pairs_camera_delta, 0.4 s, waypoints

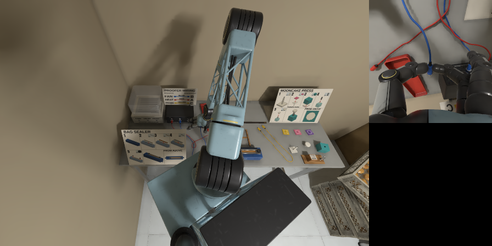R 127 31 1168, -14 39 91, -98 -17 -8, 7, tips 0 -17 157, 30 95 176, 0 13 160, -30 95 176. Base. Head -32 57. Camera 1093, 0 -54 -84

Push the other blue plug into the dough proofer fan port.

position x=-88 y=+1 z=+0 rotation rx=+0.9 ry=-5.2 rz=-0.2 grip=-7 thumb thumb_x=+0 thumb_y=+5 thumb_z=-3 index index_x=+0 index_y=+0 index_z=+0 middle middle_x=+0 middle_y=-8 middle_z=-5 ring ring_x=+0 ring_y=+0 ring_z=+0 | base forward=+0 left=+0 turn_left=+0.0
